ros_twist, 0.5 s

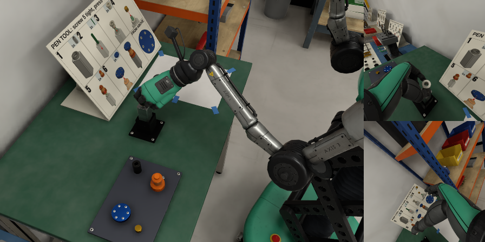R 507 -31 447, 61 74 -29, 70 -67 -24, 96, tips 15 -12 123, 21 106 124, 4 106 125, -13 107 122, -28 104 102. L 586 322 165, 59 -9 -80, -15 -99 0, 7, tips 15 -30 124, 16 -61 126, 7 -44 67, -10 -42 59, -22 -40 54. Base. Camera 108 764 841, 38 -50 -78, -79 -61 0

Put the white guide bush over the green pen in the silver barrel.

right_twist: {linear: {x: 0.000, y: 0.000, z: 0.000}, angular: {x: 0.00, y: 0.00, z: 0.00}}
right_gripper: {position: 0.096}
right_thumb: {thumb_x: 0.000, thumb_y: 0.000, thumb_z: 0.000}
right_index: {index_x: 0.000, index_y: 0.000, index_z: 0.000}
right_middle: {middle_x: 0.000, middle_y: 0.000, middle_z: 0.000}
right_ring: {ring_x: 0.000, ring_y: 0.000, ring_z: 0.000}
right_little: {little_x: 0.000, little_y: 0.000, little_z: 0.000}
left_twist: {linear: {x: -0.002, y: 0.001, z: -0.024}, angular: {x: 0.00, y: 0.00, z: 0.00}}
left_gripper: {position: 0.000}
left_thumb: {thumb_x: 0.000, thumb_y: 0.000, thumb_z: 0.000}
left_index: {index_x: 0.000, index_y: 0.000, index_z: 0.000}
left_middle: {middle_x: 0.000, middle_y: 0.000, middle_z: 0.000}
left_ring: {ring_x: 0.000, ring_y: 0.000, ring_z: 0.000}
left_little: {little_x: 0.000, little_y: 0.000, little_z: 0.000}
cmd_vel: {linear: {x: 0.000, y: 0.000}, angular: {z: 0.000}}
